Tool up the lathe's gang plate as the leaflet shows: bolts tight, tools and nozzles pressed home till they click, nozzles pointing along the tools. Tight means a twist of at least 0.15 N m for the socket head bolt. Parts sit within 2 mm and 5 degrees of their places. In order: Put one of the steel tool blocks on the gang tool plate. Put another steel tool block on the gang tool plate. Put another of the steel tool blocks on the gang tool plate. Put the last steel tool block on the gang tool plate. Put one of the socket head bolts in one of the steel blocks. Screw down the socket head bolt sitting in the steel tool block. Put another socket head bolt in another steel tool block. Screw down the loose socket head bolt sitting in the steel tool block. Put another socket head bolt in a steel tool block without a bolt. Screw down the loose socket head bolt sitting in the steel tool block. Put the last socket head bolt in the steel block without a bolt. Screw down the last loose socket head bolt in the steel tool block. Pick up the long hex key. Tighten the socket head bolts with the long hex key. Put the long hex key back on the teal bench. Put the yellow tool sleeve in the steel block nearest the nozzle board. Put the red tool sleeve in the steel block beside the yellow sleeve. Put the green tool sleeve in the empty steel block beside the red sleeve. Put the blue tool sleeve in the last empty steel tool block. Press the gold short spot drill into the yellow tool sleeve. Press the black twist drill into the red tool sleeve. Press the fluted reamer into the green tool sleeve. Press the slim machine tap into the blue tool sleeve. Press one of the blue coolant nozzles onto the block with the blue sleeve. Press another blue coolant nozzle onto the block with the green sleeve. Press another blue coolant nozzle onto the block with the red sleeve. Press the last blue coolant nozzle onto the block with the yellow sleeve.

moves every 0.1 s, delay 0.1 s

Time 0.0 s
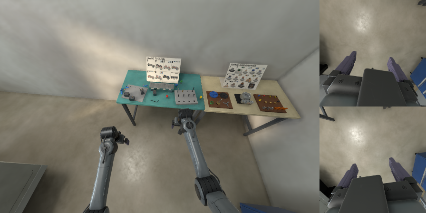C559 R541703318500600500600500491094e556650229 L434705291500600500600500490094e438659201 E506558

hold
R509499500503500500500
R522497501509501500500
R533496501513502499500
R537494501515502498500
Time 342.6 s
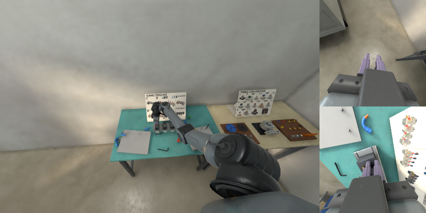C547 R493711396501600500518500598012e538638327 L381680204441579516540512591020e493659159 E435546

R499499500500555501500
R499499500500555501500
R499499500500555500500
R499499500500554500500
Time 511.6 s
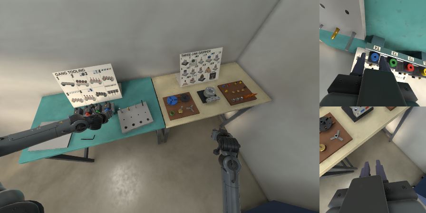C560 R600676305526579556595489471020e573652187 L408679341487575565408515465042e362585255 E515560

L524500498493483474496
L521501501492483476500
L517501503492486480500
L513500504493488484505
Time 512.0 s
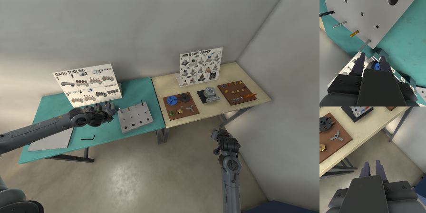C559 R595676306526579556595489471020e568653188 L414679341504583556432543440045e358587258 E515560

L515500505492486483500
L519501506489483480500
L517500507489483481500
L515500507489485483500
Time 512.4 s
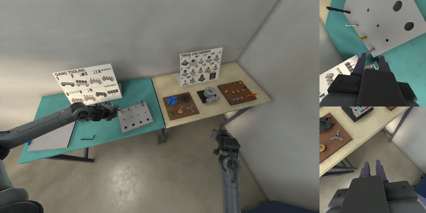C559 R595676306526579556595489471020e568653188 L421680343516587546461549422040e360589261 E515560

L514500507489485485500
L514499508488485485500
L515500512486483484500e513508515
L515500517483481483500
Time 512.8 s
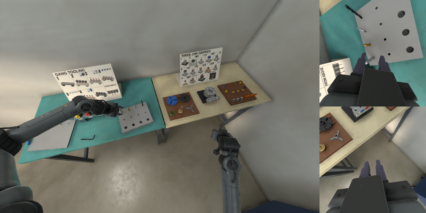C559 R595676306526579556595489471020e568653188 L428679346528589536493540408040e364593265 E515560

L515499522481480483500
L515499523481480484500
L511504517486485488500
L506509510492492493500
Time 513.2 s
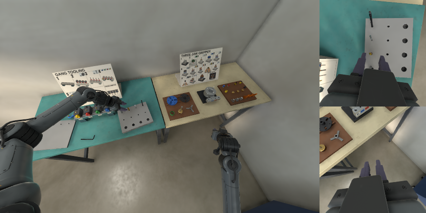C559 R595676306526579556595489471020e568653188 L434679355542588522528510405040e374598275 E515560

L502509504496496497500
L501505502
hold
L500501500500500500500
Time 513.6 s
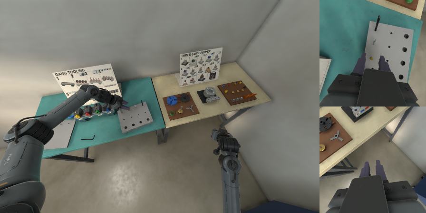C559 R595676306526579556595489471020e568653188 L436682358547586519537500407040e378601278 E515560

hold
L500500500
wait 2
L499508501500499500486
L499516501499498500500
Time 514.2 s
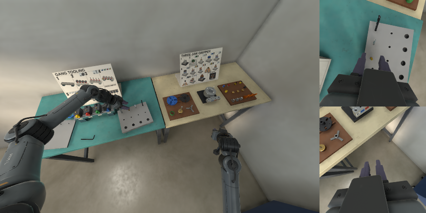C559 R595676306526579556595489471020e568653188 L436683358547586519537501407040e379601278 E515560

L500518500
L500516500
L500514500
L500512500
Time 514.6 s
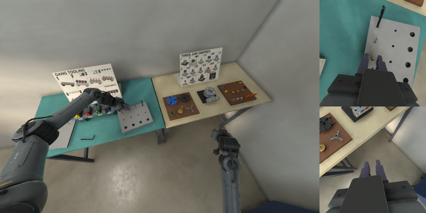C559 R595676306526579556595489471020e568653188 L436691358547587519538499408026e381604279 E515560

L500508500
L499504500
hold
hold
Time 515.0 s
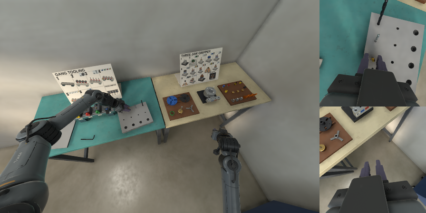C559 R595676306526579556595489471020e568653188 L436694358546587519538500408026e382606279 E515560

L501500500500500500474
hold
hold
hold
hold
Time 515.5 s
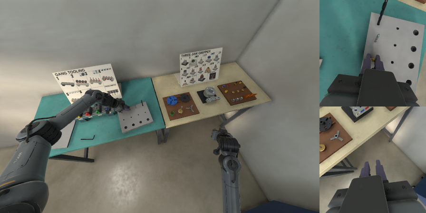C559 R595676306526579556595489471020e568653188 L436694358546587519538500408010e382606279 E515560

hold
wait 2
L500487500
L499475498502501501500
L492475487508506506500
